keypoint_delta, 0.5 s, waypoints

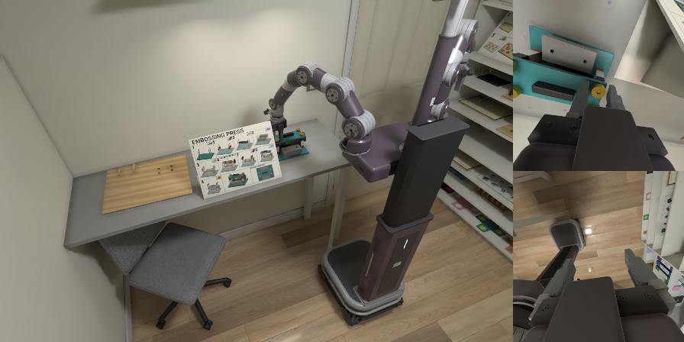R 946 765 1476, 1 100 0, 94 -1 34, 94. L 62 978 1416, 0 100 0, -90 0 -44, 34. Base. Camera 1094, -3 65 76, 100 5 0

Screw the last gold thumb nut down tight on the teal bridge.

R500500500499499500499500500 L500500500505500503495500497 B500500500
